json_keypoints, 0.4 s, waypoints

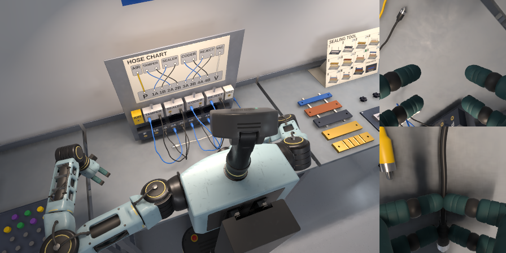R 233 -68 3, 0 3 -100, 100 1 1, 0, tips 19 -6 108, 19 7 108, -19 12 107, -19 -12 107. L 331 461 221, 9 -12 -99, 76 65 -1, 40, tips 19 28 113, 19 -28 113, -19 -28 112, -19 28 112. Base. Camera -204 205 1115, 58 -16 -80, -32 -95 -4
{"right": {"points": [232.0, -71.0, 123.3, 222.6, -68.0, 3.2, 242.6, -67.8, 3.3], "thumb": [18.8, -6.5, 107.7], "index": [18.6, 7.3, 107.8], "middle": [-18.6, 12.1, 107.4], "ring": [-18.6, -11.6, 107.2]}, "left": {"points": [320.0, 475.4, 339.6, 353.8, 480.8, 220.7, 307.9, 441.9, 221.1], "thumb": [18.6, 28.2, 112.8], "index": [18.6, -28.1, 112.7], "middle": [-18.6, -27.9, 112.2], "ring": [-18.6, 28.1, 112.3]}, "base": [0.0, 0.0, 0.000]}

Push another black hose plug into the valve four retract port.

{"right": {"points": [303.7, -130.2, 238.3, 303.9, -114.1, 119.0, 323.5, -110.9, 121.1], "thumb": [19.0, 0.4, 102.8], "index": [18.6, -4.2, 98.9], "middle": [-18.6, 1.0, 99.8], "ring": [-18.6, -0.7, 99.7]}, "left": {"points": [319.8, 475.6, 339.6, 353.8, 481.0, 220.8, 307.6, 441.9, 221.2], "thumb": [18.6, 28.0, 112.0], "index": [18.6, -28.1, 112.1], "middle": [-18.6, -28.2, 112.3], "ring": [-18.6, 28.4, 112.4]}, "base": [0.1, 0.0, 0.000]}
